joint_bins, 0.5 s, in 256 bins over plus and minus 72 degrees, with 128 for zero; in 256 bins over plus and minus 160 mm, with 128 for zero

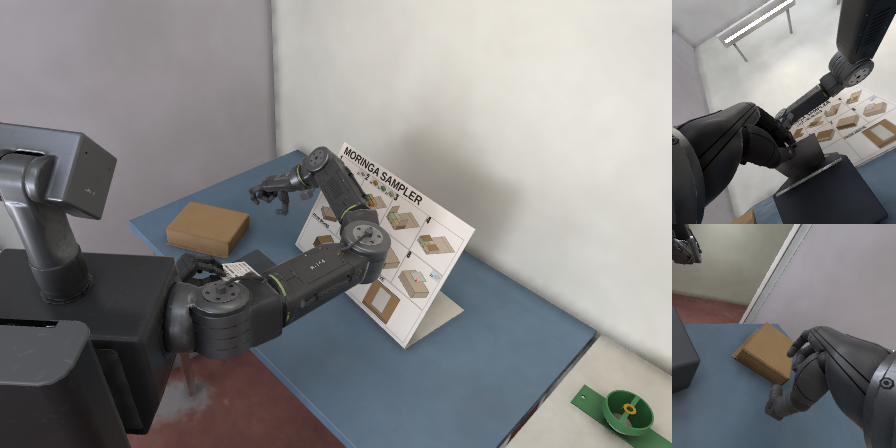R joints 79 51 -75 74 128 -68 -58, 574 -204 925, -4 29 -96, 27 93 27, 28, tips 13 11 90, 13 68 91, 5 37 63, -8 34 56, -18 33 50. L joints 21 25 -68 129 135 22 -105, 347 -134 918, 44 -80 -40, -29 29 -91, 0, tips 13 -33 104, 20 -41 105, 5 -42 105, -9 -35 47, -18 -35 43. Torso joints 628. Base. Camera -468 -378 1709, 79 0 -62, 3 -100 4

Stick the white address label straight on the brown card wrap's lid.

128 128 128 128 128 128 128 91 128 128 128 128 128 128 128 128 128 128 128 128 128 128 128 140 130 125 139 143 141 122 0 128 128 128 128 128 128 128 128 128 128 128 128 128 128 128 128 128 128 128
